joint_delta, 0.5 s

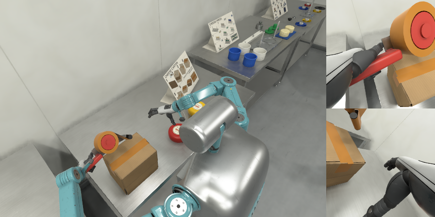R joints 92 60 -80 137 51 -67 60, 460 -156 1048, 20 8 -98, 90 38 22, 96, tips 15 -29 113, 21 121 114, 4 122 115. L joints 105 71 -94 100 109 -56 34, 505 275 1055, -24 -54 -81, -97 10 22, 0, tips 65 -96 79, 21 -37 75, 5 -41 68. Torso joints 301. Base. Camera -83 457 1946, 47 -54 -70, -78 -62 -4

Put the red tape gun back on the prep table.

R513425530531369348687500t500501500i500500500m500500501 L518297474515453486795500t500500501i501499492m501497492 B500500500
